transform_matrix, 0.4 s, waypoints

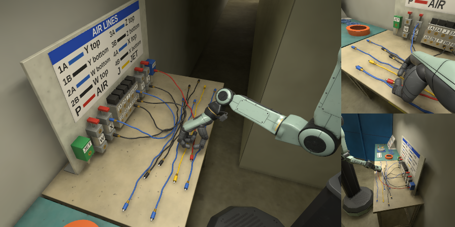R 352 237 33, -36 24 -90, 62 78 -4, 1, tips 23 42 127, 24 71 129, 8 52 89, -14 48 78. Base. Camera -136 604 762, 66 -36 -66, -48 -88 0
matrix: -0.695 0.619 -0.365 0.352 0.571 0.784 0.243 0.237 0.436 -0.039 -0.899 0.033; gripper: 0.001; thumb: 0.023 0.042 0.127; index: 0.024 0.071 0.129; middle: 0.008 0.052 0.089; ring: -0.014 0.048 0.078
base: 0.000 0.000 0.000

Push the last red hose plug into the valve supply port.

matrix: -0.692 0.626 -0.359 0.336 0.574 0.779 0.253 0.251 0.438 -0.031 -0.899 0.018; gripper: 0.005; thumb: 0.022 0.039 0.128; index: 0.024 0.074 0.130; middle: 0.008 0.052 0.090; ring: -0.014 0.049 0.080
